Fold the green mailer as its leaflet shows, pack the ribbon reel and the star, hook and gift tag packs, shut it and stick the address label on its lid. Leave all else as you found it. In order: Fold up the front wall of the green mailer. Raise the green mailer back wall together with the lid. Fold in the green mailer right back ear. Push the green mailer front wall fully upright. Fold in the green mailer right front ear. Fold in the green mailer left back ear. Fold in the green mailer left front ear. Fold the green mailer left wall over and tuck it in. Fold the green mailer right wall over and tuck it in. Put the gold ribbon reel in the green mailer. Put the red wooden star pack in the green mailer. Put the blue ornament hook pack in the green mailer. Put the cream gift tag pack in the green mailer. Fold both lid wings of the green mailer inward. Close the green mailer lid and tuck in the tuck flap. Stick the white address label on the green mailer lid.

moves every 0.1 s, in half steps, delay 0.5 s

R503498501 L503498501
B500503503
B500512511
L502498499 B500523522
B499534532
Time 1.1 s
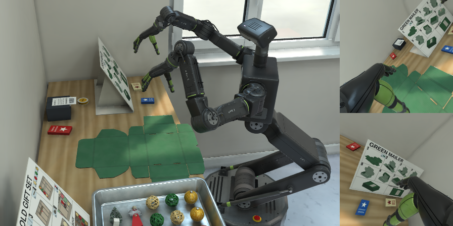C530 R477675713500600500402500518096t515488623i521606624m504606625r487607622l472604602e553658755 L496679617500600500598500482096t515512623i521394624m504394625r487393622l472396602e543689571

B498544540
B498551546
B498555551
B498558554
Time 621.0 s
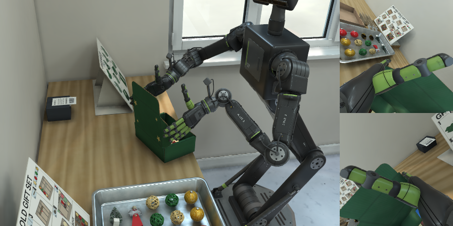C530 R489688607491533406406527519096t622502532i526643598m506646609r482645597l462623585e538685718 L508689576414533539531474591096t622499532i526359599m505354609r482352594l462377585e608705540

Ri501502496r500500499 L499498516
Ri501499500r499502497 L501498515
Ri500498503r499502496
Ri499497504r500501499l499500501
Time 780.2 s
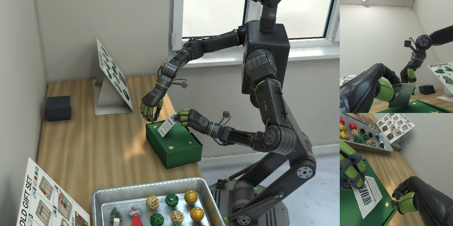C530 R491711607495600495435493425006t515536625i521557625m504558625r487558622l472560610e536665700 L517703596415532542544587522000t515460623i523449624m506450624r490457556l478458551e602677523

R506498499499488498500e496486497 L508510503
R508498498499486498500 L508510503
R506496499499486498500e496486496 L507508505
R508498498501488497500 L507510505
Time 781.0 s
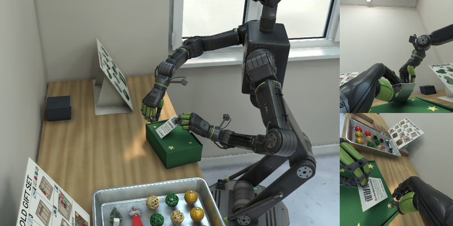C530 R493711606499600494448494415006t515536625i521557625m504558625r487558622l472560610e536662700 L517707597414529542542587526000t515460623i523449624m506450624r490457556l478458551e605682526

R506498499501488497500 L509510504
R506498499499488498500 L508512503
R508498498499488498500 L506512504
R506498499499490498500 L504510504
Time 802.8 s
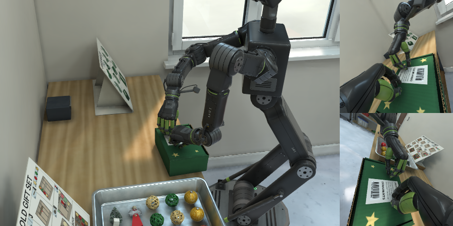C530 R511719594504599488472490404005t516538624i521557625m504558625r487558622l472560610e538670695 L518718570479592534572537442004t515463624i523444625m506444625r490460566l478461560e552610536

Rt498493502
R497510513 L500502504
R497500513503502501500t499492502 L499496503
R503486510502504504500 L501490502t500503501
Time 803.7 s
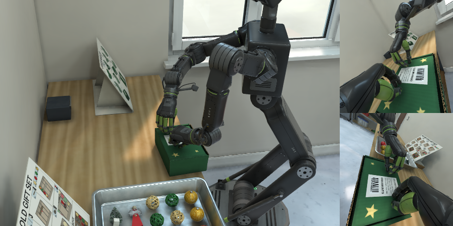C530 R509718598504599489472490405007t514536625i521557625m504558626r487558622l472560610e538670698 L517718570480592534573537442004t516463624i523444625m506444625r490460566l478461560e552610536

R554496491497504508500 L492488484500508500500
R554494491497502508500 L491490482500506500500
R557496489497502508500e506514490 L490494480500504500500
R555496490496502509500 L490494480500504500500
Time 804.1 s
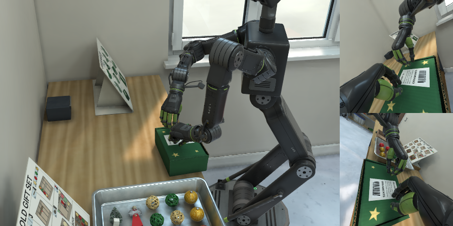C530 R515713597497599487470487406010t514533625i521557625m504557625r487558622l472560610e537668701 L517714569480592534573537442005t516464625i523444625m506444625r490460566l478461560e553606538

R556500492496502509500 L491494482500504500500
R554502495497504508500 L489494483500504500500
R554506495497504508500 L487494482500504500500e504508491
R554508495497504508500e526546480 L487494482500504500500
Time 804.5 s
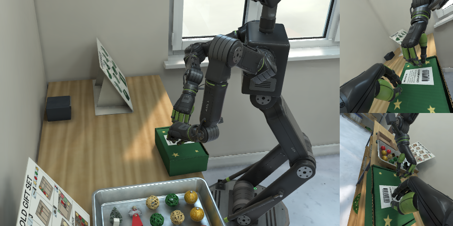C530 R526712594490598485468482407007t515536625i521557625m504557625r487558622l472560610e539672701 L516711565481592535570537439004t515463624i523444625m506444625r490460566l478461560e551604540

R553510494497504508500e538560477 L488496481e507510487
R553510494497504508500e544562476 L491496482500502500500
R547510496499504507500e539552480 L492496484500504500500
R538510501498504505500e533540486 L492498488
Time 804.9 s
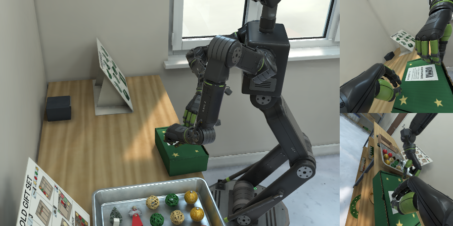C530 R537712592483597482467478408007t515536625i521557625m504557625r487558622l472560610e541677699 L513710561483592536568537437004t515463624i523444625m506444625r490460566l478461560e551605540

R524506504 L496498496
L500498500
R504498503501500502500e506504495
hold
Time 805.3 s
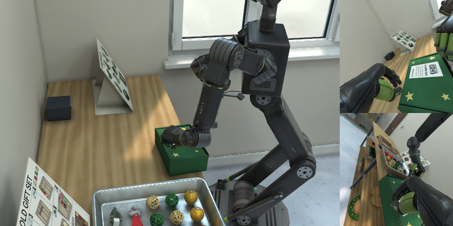C530 R548714590477595481466474410007t515536625i521557625m504557625r487558622l472560610e548689695 L510710556484592536567537436004t515463624i523444625m506444625r490460566l478461560e552606538

L503498501499500503500
hold
L503496501500500500500
hold
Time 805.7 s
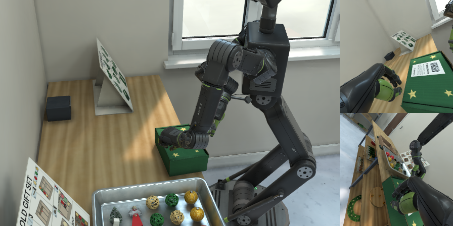C530 R553716590474595481465472411007t515536625i521557625m504557625r487558622l472560610e553694694 L509710555484592536566537435004t515463624i523444625m506444625r490460566l478461560e551607538

hold
R503504501e508508498
R503510501e515518499
R503516501
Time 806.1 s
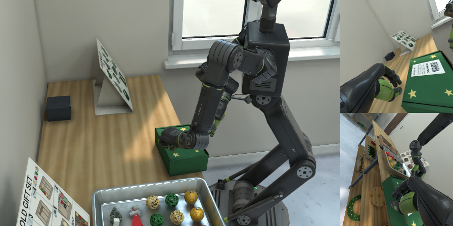C530 R553716590474595481465472411007t515536625i521557625m504557625r487558622l472560610e554695694 L509710555484592536566538434004t515463624i523444625m506444625r490460566l478461560e551607538

R503522501e521522501
R504524500e528526502
R503524501e527524500 L502498504
R503522501
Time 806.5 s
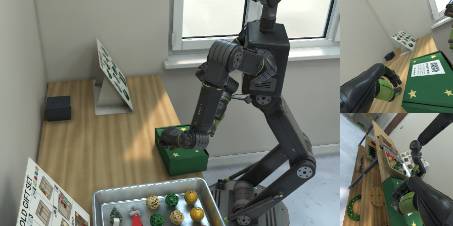C530 R553716590474595481465472411007t515536625i521557625m504557625r487558622l472560610e554695694 L509710554484592536566537435004t515463624i523444625m506444625r490460566l478461560e551607538

R501524502e523520502
R502524499
R502524499e527520500
R499524498
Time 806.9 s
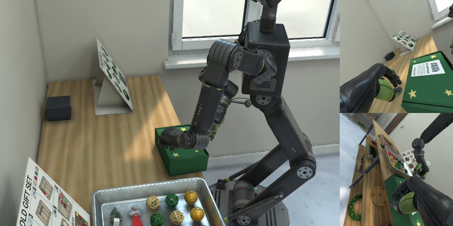C530 R553721590474595481465472411007t515536625i521557625m504557625r487558622l472560610e559700694 L509710554484592536566537435004t515463624i523444625m506444625r490460566l478461560e551607538

R495522498e521516498
R485514496
R480506496
R478500496
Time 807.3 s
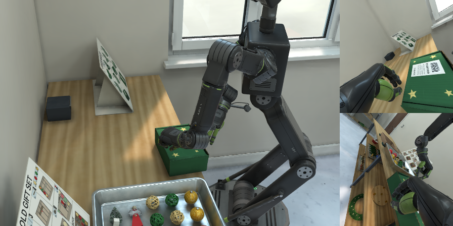C530 R553727590474595481465472411007t515536625i521557625m504557625r487558622l472560610e563704695 L509710555484592536566537435004t515463624i523444625m506444625r490460566l478461560e551607538

R479498493
R479496493
R477494494
R478496496
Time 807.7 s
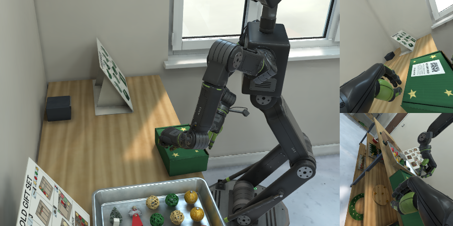C530 R552731589474595481465473410007t515536625i521557625m504557625r487558622l472560610e567707695 L509710555484592536566537435004t515463624i523444625m506444625r490460566l478461560e551607538

R479498497l499500499
R479498497e482486496
R478498496
R478498496e481482494
